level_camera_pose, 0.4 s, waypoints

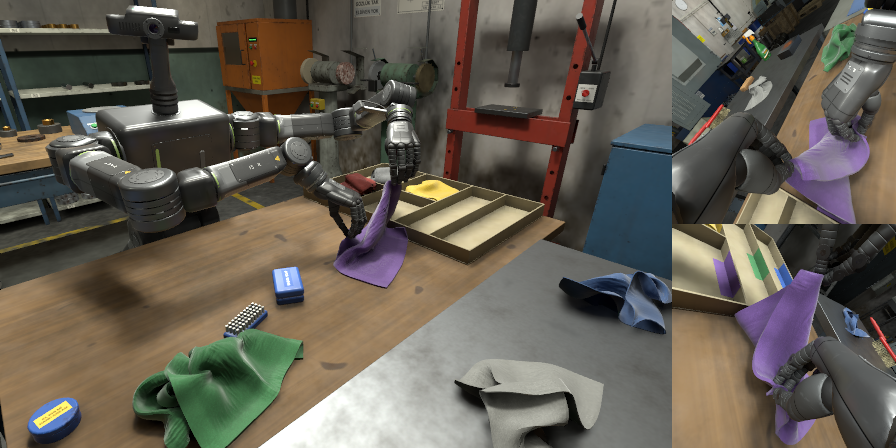R 24 411 853, 11 99 -8, 99 -11 -2, 1, tips 15 42 123, 22 58 126, 4 58 126, -13 51 121, -28 53 109. L 136 299 909, -1 98 -18, 4 18 98, 0, tips 15 -45 122, 17 -60 127, 3 -53 125, -12 -49 122, -28 -51 109. Base. Camera 1272, -1 42 91, 100 2 0
R506603463511599492599489498001t500500500i500500500m500500500r500500500l500500500 L534575477499598482504518598000t500500500i500500500m500500500r500500500l500500500 B500500500

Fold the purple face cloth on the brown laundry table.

R500593460516599495599484501000t501509497i499490497m500496498l500499500 L531572479499598479504521598000t503476488i503522492m501507497
